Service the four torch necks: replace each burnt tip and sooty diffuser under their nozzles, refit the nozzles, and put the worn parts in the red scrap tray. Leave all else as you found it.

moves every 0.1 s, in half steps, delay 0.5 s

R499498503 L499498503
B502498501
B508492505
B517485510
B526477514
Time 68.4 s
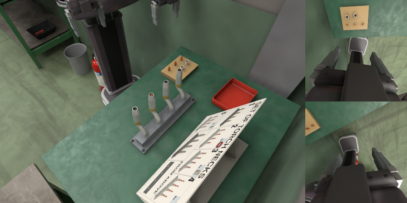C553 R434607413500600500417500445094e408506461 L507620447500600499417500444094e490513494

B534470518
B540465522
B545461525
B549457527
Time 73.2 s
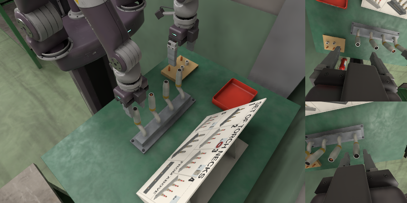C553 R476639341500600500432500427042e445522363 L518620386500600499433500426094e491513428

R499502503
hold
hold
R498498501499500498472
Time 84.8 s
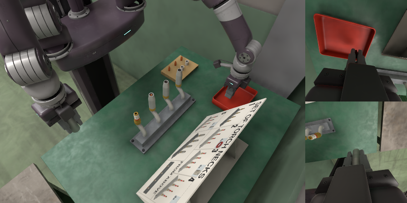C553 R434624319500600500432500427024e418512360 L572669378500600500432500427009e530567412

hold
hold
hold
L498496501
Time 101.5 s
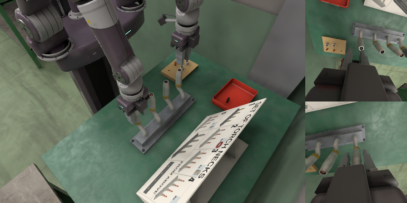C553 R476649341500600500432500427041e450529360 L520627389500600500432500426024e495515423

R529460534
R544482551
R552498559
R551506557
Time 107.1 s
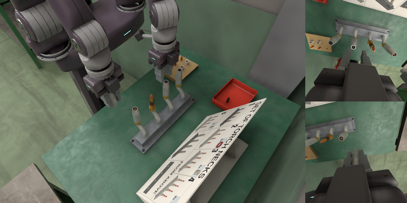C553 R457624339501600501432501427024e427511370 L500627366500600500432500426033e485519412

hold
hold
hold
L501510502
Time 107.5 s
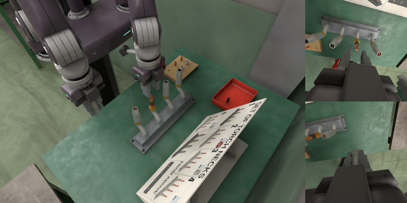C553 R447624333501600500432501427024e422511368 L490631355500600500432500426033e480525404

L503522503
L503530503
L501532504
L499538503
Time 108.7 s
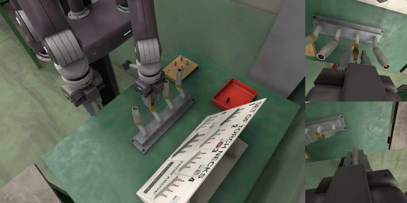C553 R447624333500600500432500427024e422511368 L490646355499600500432500426033e482534397

hold
hold
hold
hold
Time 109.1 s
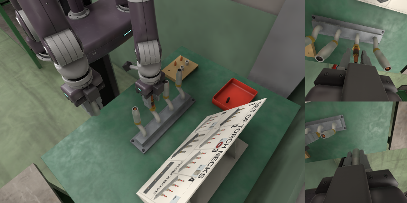C553 R447624333500600500432500427024e422511368 L490646355500600500432500426031e482534397

hold
L501498504
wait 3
L499492503
L500484504
L500466504
L501448504
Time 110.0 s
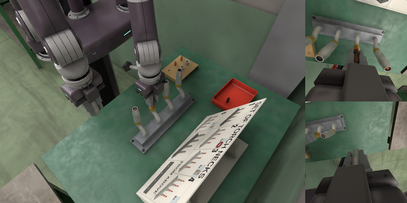C553 R447624333500600500432500427024e422511368 L490646355500600499432500426017e482534397

L501426504
L506414504
L523426510
L544448519501500502500
L571474528
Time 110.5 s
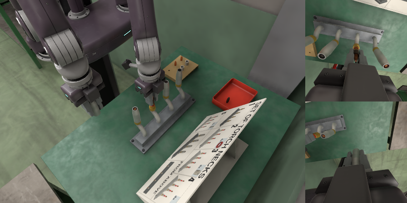C553 R447624333500600500432500427024e422511368 L490641355500600499432500426017e481530400

L591490533
L602500539
L604506540
L602516539
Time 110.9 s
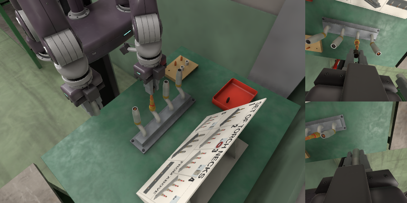C553 R446624333500600500432500427024e422511368 L492627356500600499432499426017e481523406

L597528539
L593542534
L589554533
L584564531
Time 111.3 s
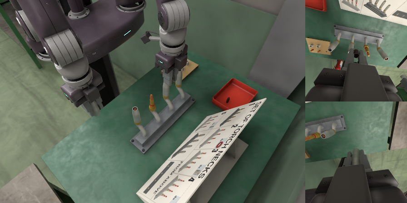C553 R447624333500600500432500427024e422511368 L512624363499600499432498426017e493522412

L578570529
L576574530
L576574530
L576572528
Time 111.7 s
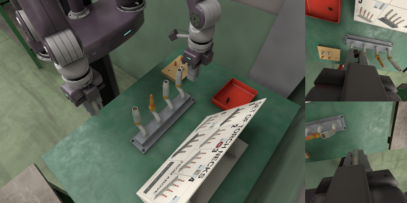C553 R447624333500600500432500427024e422511368 L530630370499600499432499426017e502526412

L574574529
L569572526
L563566522
L543552515
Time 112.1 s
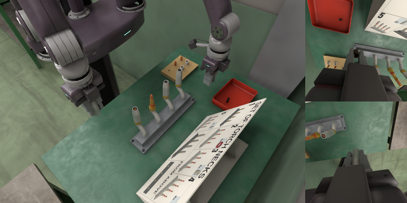C553 R447624333500600500432500427024e422511368 L549646376499600500432499426017e518540411

L519538510499500498500
L503520503
hold
hold
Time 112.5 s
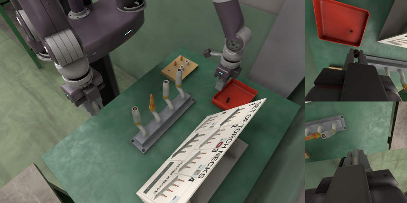C553 R447624333500600500432500427024e422511368 L564661382499600500432499426017e528555413

hold
hold
hold
hold
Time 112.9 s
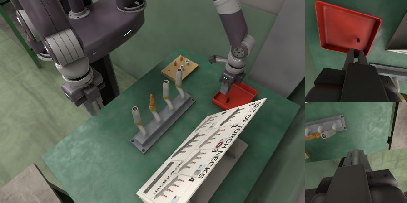C553 R447624334500600500432500427024e422511368 L569668383500600499432499426017e530560413

L496498501
hold
L498498501
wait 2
L498506501
L498516501
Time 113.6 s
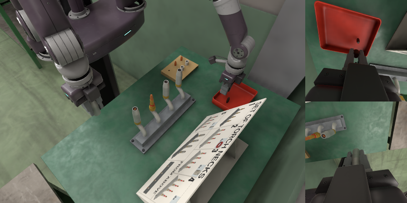C553 R447624333500600500432500427024e422511368 L568668383500600499432499426017e530560413

L498534501
L498546501
L498544501
L498530501
L499518503
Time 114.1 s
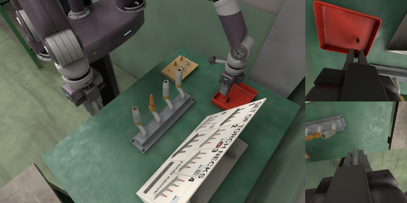C553 R447624333500600500432500427024e422511368 L568669383500600499432499426017e530561413

L499506503499500498514
L499502503
hold
L498498501
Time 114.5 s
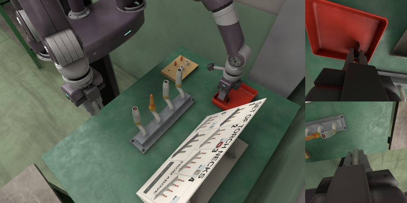C553 R447624333500600500432500427024e422511368 L568678383499600500432499426017e532568412

L498494501
L498484501
L498468501
L499444503
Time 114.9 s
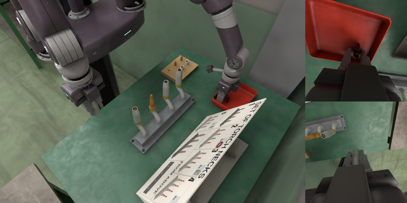C553 R447624334500600500432500427024e422511368 L568680383500600499432500426031e532570412

L494430507
L481442523
L464464540
L447484560501500502500
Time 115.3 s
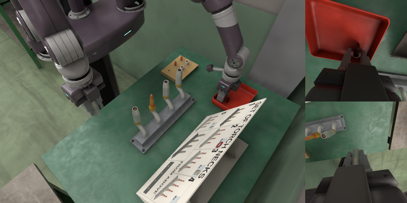C553 R447624333500600500432500427024e422511368 L568677383500600499432500426031e531567412

L433492576
L425496586
L423498587
L423498589501500502500
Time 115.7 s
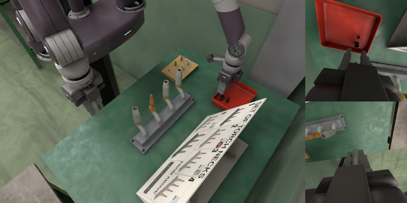C553 R447624333500600500432500427024e422511368 L566666386501600499432500426031e530557414

L426498585
L435498575
L444500563
Re500498500 L451500556e490494528
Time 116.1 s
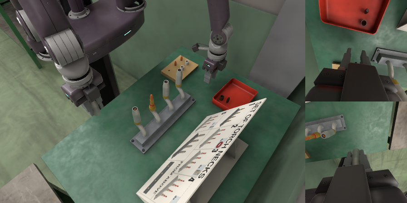C553 R447624334500600500432500427024e422511368 L550665404501600499432500426031e527544420

L452502553
L457508548
L468516532
L484520515
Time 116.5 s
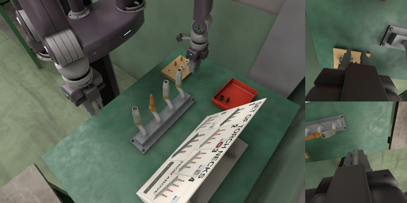C553 R447624334500600500432500427024e422511368 L538665418500600499432499426031e526540425

L496514506
Le455510527
Le453506527
Le452504526
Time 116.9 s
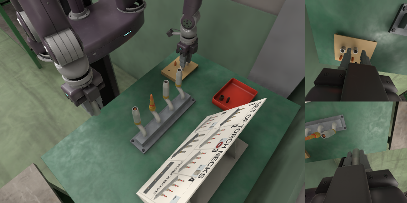C553 R447624334500600500432500427024e422511368 L528667428500600500432500427031e524540431

Le452504526
Le452506526
hold
hold
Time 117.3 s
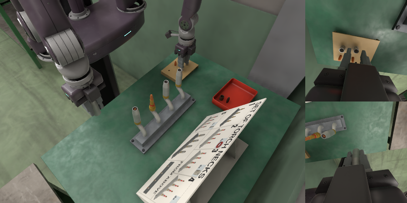C553 R447624333500600500432500427024e422511368 L528669429500600500432499427031e525542431

L496510501
L495520504
L497526503
L496526501
L498520501
L498512501
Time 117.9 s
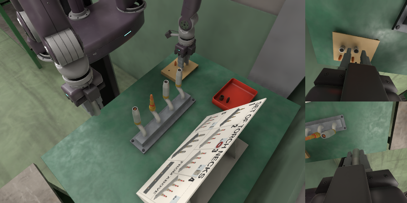C553 R447624333500600500432500427024e422511368 L528669429500600500432500427031e525542431

L498506501
L498502501
hold
L499500503500500500479
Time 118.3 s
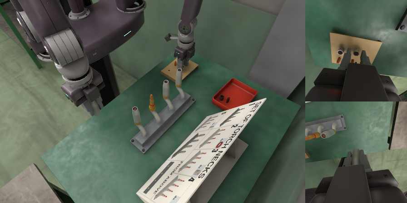C553 R447624333500600500432500427024e422511368 L528675429500600500432500426031e528548429

hold
L498498501
hold
hold
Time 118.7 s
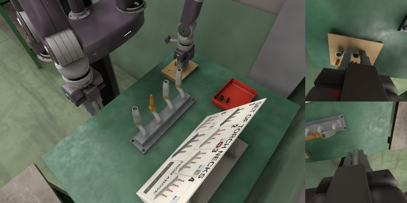C553 R447624334500600500432500427024e422511368 L528676429500600500432500427031e528549429

hold
L500494500
L500484500
L498464501
L498444501
L492420490
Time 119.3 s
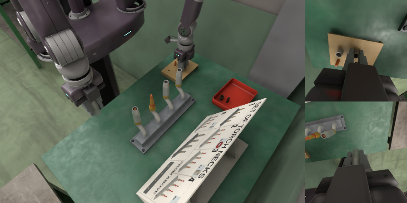C553 R447624333500600500432500427024e422511368 L528676429500600500432500427017e528549429

L484402476502500499500
L475400458
L467406444
L464412437
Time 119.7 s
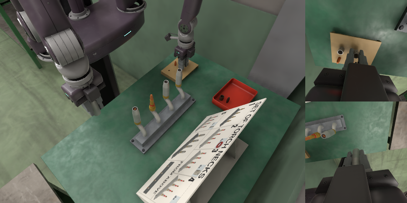C553 R447624333500600500432500427024e422511368 L528670429500600500432500426017e525543430

L464412432
L464414431
L460420428
L457432418
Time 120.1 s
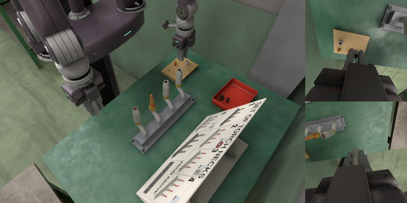C553 R447624334500600500432500427024e422511368 L524652422501600500432501426017e514528431

L451446410
L448464402
L446480397
L446492397496500501500
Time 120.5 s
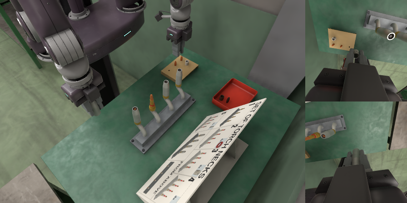C553 R447624333500600500432500427024e422511368 L516632406501600500432501426017e493514432

L446498397
L447500400
L450502406
L455508419
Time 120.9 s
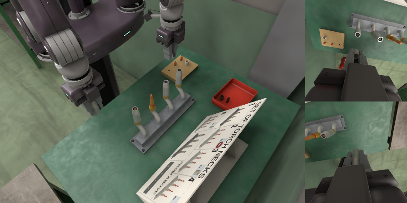C553 R447624333500600500432500427024e422511368 L507624389501600501432501426017e487512429

L464520437
L477540460
L488554481
L496556495
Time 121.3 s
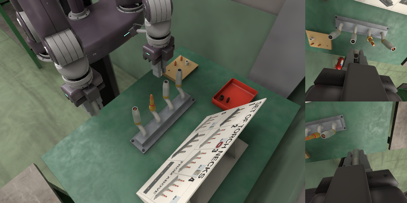C553 R447624333500600500432500427024e422511368 L495623365500600500432500426017e482519414

L498546501
L499532503
L499518503
hold
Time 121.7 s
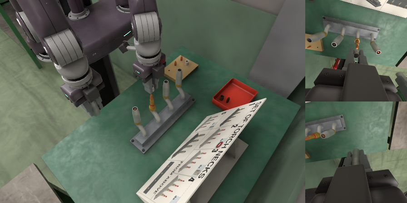C553 R447624333500600500432500427024e422511368 L490629355500600500432500426017e480525407

hold
hold
hold
hold
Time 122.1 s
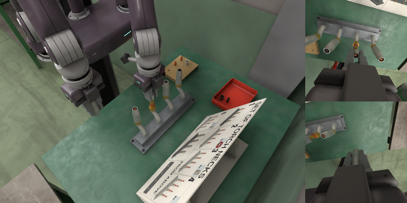C553 R447624333500600500432500427024e422511368 L490638355500600499432499426017e481530402

L501500504
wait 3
L500500504
L500502504
L501504504
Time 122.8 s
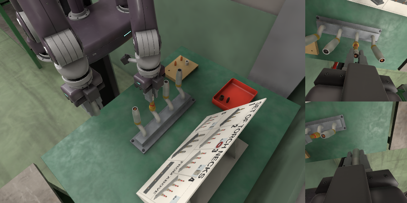C553 R447624333500600500432500427024e422511368 L490639355500600499432499426017e481531402

L501504502
L501502504
hold
L500498504
L498500505
